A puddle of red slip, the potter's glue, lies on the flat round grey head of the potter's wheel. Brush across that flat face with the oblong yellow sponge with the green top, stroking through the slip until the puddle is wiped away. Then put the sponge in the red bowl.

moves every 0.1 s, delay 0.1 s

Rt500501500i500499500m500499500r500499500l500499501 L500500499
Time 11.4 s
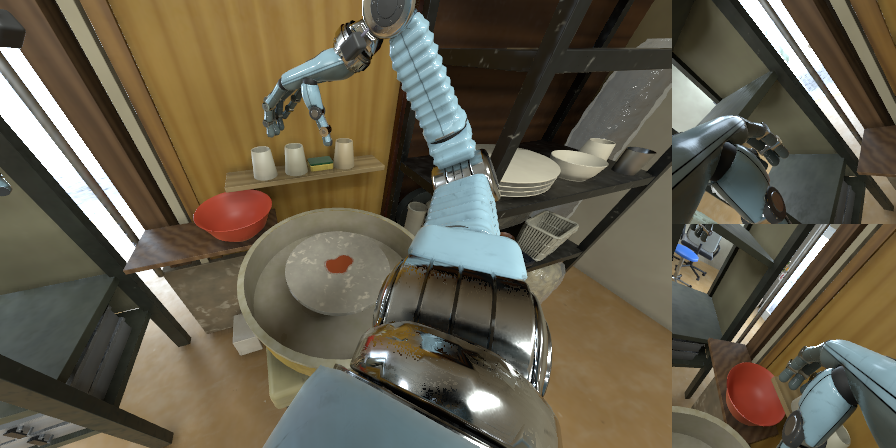C538 R482535366500600500411500546108t516523626i525655627m507655627r489656622l472656603e559549339 L386532315500600500589500454108t516477626i525345627m506345627r489344622l472344603e418491221

R500501504500501500500t500502501i500498501r500496500l500498502
R501504510501503501500t500508502i500493502m500496501
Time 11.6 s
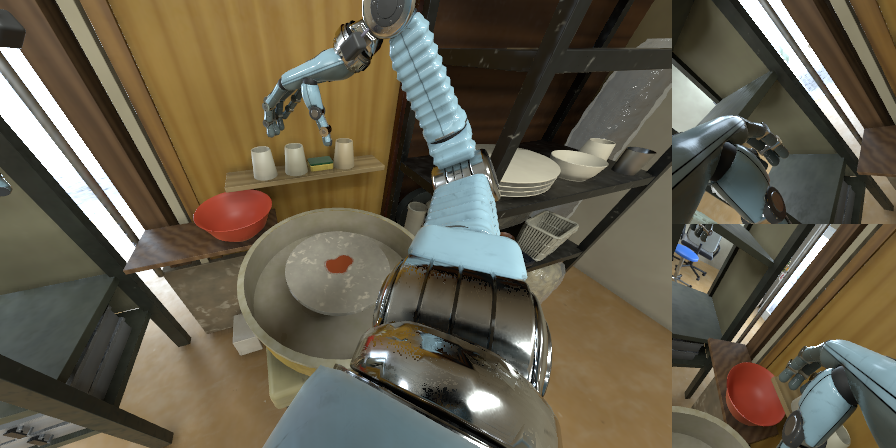C538 R482536367500600500412500547108t516524627i525654628m507654627r489654622l472655604e559549339 L386532315500600500589500454108t516477626i525345627m506345627r489344622l472344603e418491221

R502509521501506501500t500503501i500498501m500499501
R502514534501509502500t500508501i500494502m500497501
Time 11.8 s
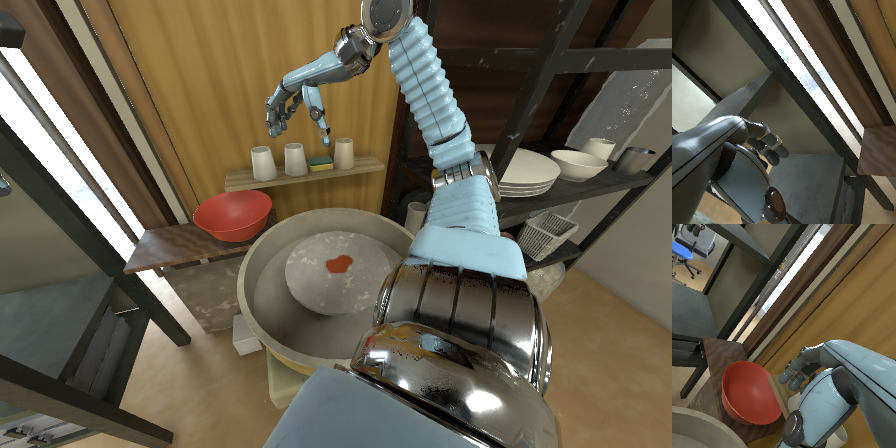C538 R483538372499600501414499551107t516528628i525650629m507652628r489652622l472654605e559550339 L386532315500600500589500454108t516477626i525345627m506345627r489344622l472344603e418491221

R502517543502512502500t500498498i500501498m500499499
R503519546503513502500i500501498
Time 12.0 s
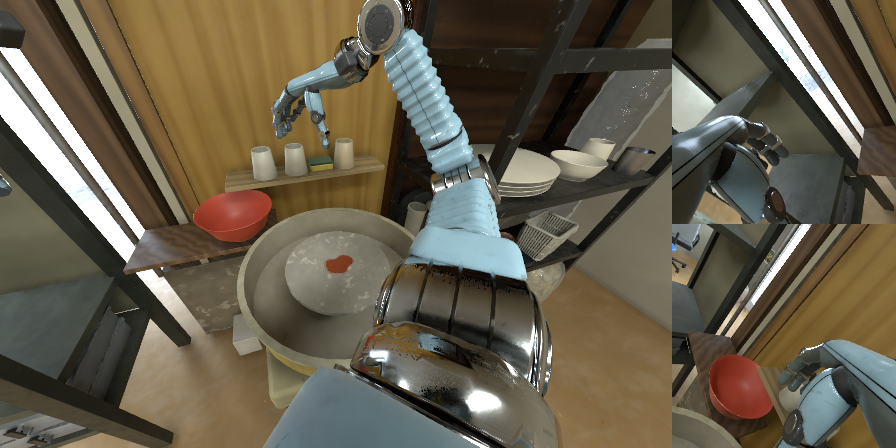C538 R483541381498600502418497558103t516531628i525649629m507651628r489652622l472654605e560552338 L386532315500600500589500454108t516477626i525345627m506345627r489344622l472344603e418491221

R504520548503513503500
R504520548503513503500
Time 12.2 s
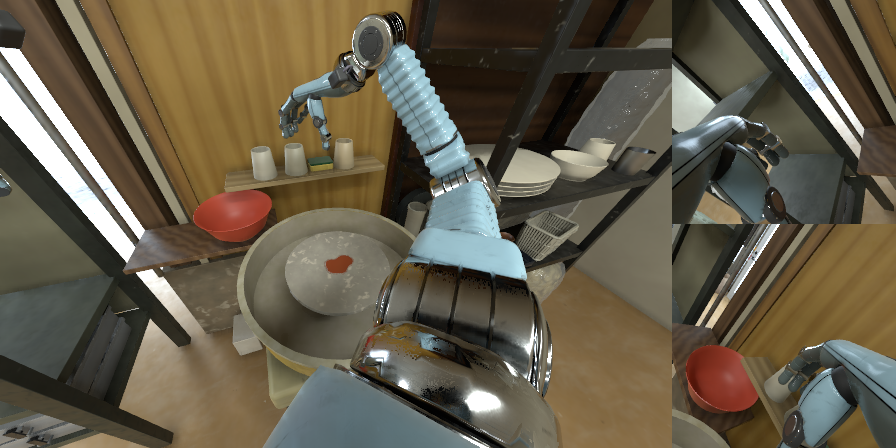C538 R484546391496600503424495565107t516528626i525651627m507651627r489652622l472654605e560554338 L386532315500600500589500454108t516477626i525345627m506345627r489344622l472344603e418491221

R503520548503514503500t500499500
R502520549504514503500
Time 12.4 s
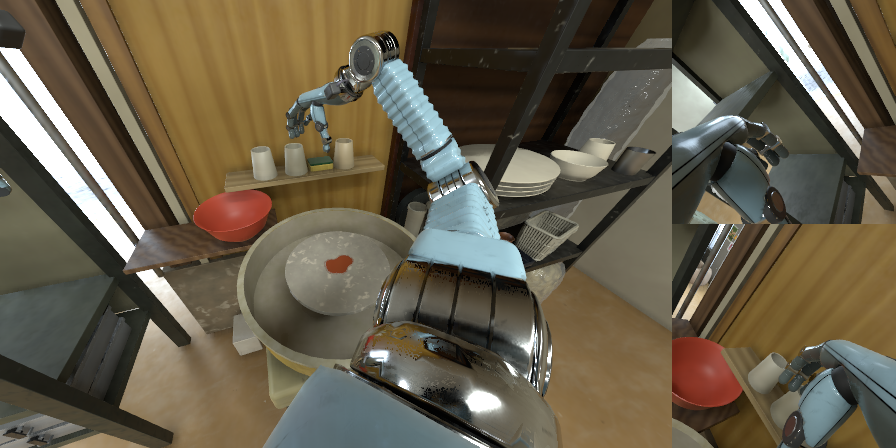C538 R484550402495600505431493572107t516528626i525651627m507651627r489652622l472654605e559555338 L386532315500600500589500454108t516477626i525345627m506345627r489344622l472344603e418491221

R503520549504514503500
R503519548504514502500
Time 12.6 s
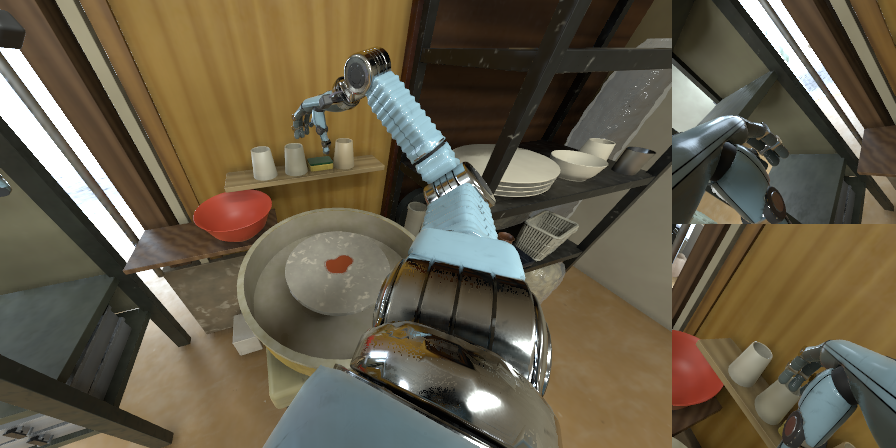C538 R485555413494600508439490579108t516527626i525651627m507651627r489652622l472654605e557555339 L386532315500600500589500454108t516477626i525345627m506345627r489344622l472344603e418491221

R502519548504514502500e490497505
R502519548505513502500
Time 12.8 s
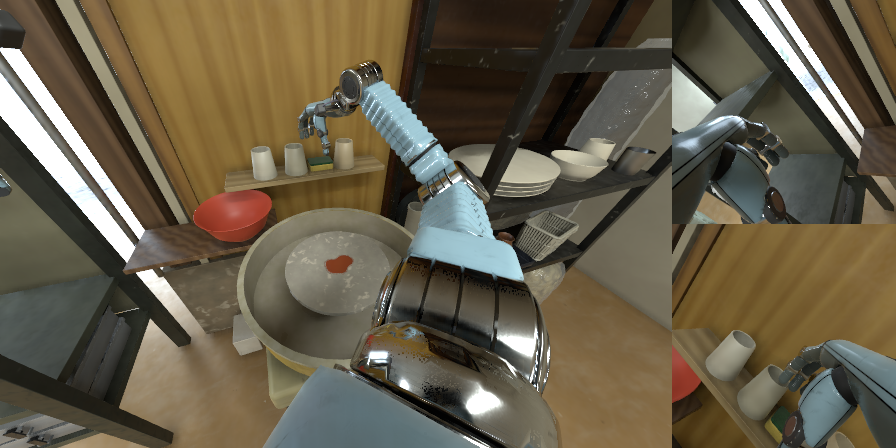C538 R485559424494599510448488584108t516527626i525651627m507651627r489652622l472654605e554554340 L386532315500600500589500454108t516477626i525345627m506345627r489344622l472344603e418491221

R503519548505513502500
R502520548504514502500 L500500500
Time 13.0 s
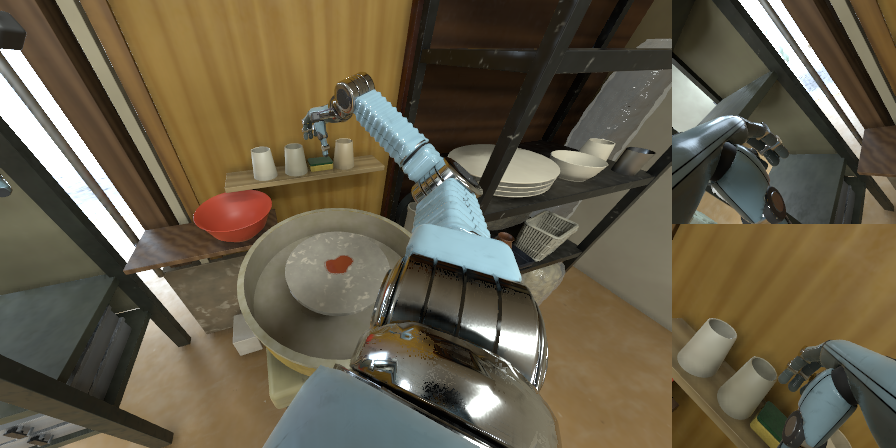C538 R486564434494599513456485589108t516527626i525651627m507651627r489652622l472654605e550554342 L386533315500600500589500454108t516477626i525345627m506345627r489344622l472344603e418492221

R501520546504512502500
R500521542504509501500
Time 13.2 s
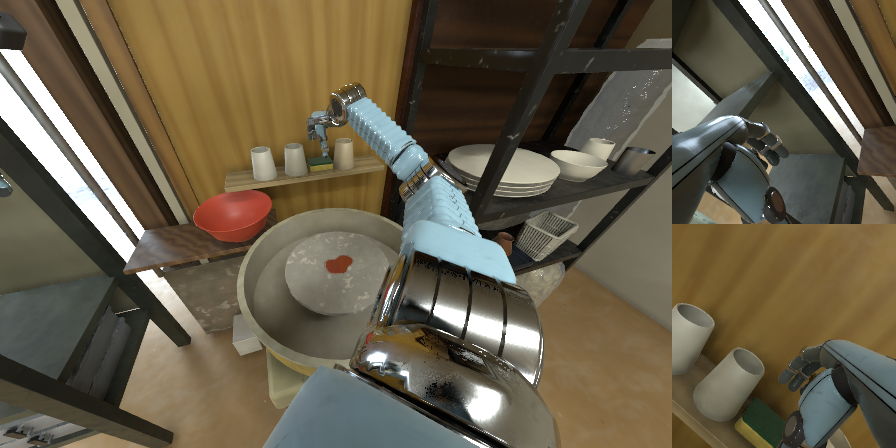C539 R484568446494599515463483591108t516527626i525651627m507651627r489652622l472654605e543554346 L385532315500600500589500455108t516477626i525345627m506345627r489344622l472344603e419491221

R498523535503507501500
R496523529
